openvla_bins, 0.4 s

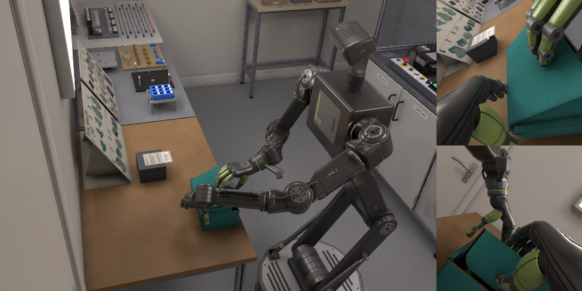R 29 167 1722, -57 79 25, -70 -29 -65, 43, tips 15 18 124, 21 78 126, 4 76 125, -13 76 122, -27 78 110. L -67 247 1690, 8 75 65, 50 54 -68, 91, tips 15 6 124, 22 -99 126, 4 -100 125, -13 -101 122, -28 -101 104. Base. Camera 1278, 4 -80 -60

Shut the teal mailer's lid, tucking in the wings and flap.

139 131 131 146 151 100 171 128 122 128 128 133 128 128 134 128 128 132 128 128 131 128 128 128 128 128 128 128 241 128 128 128 128 128 128 128 128 128 128 128 128 128 128 128 128 128 128
